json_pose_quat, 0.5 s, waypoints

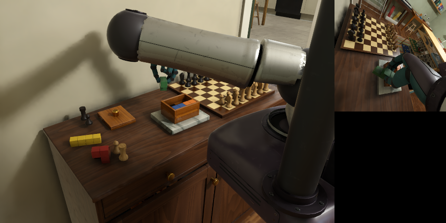R 608 41 136, 0 0 -100, -33 -94 0, 19, tips 15 29 124, 24 63 125, 6 63 126, -10 43 56, -22 41 51. Base. Camera -211 449 537, 77 -39 -51, -46 -89 -1
{"arm": {"position": [0.608, 0.041, 0.136], "rotation": [0.001, -0.986, 0.169, -0.002], "gripper": 0.019, "thumb": [0.015, 0.029, 0.124], "index": [0.024, 0.063, 0.125], "middle": [0.006, 0.063, 0.126], "ring": [-0.010, 0.043, 0.056], "little": [-0.022, 0.041, 0.051]}, "base": [0.000, 0.000, 0.000]}

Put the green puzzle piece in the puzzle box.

{"arm": {"position": [0.565, 0.037, 0.133], "rotation": [0.001, -0.889, 0.459, -0.001], "gripper": 0.004, "thumb": [0.016, 0.043, 0.120], "index": [0.023, 0.057, 0.124], "middle": [0.006, 0.055, 0.123], "little": [-0.021, 0.041, 0.051]}}
